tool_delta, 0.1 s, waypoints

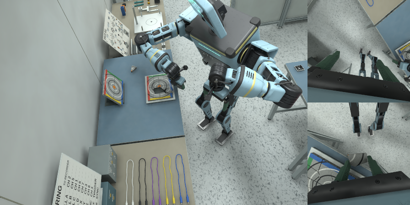R -11 1254 1027, 17 97 17, 72 0 -69, 51. L 159 986 685, 0 100 0, -65 0 76, 110. Base. Camera 2158, -12 80 58, 99 15 0

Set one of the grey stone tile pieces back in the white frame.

R499500504500500501491 L500501499500501500500 B500500500
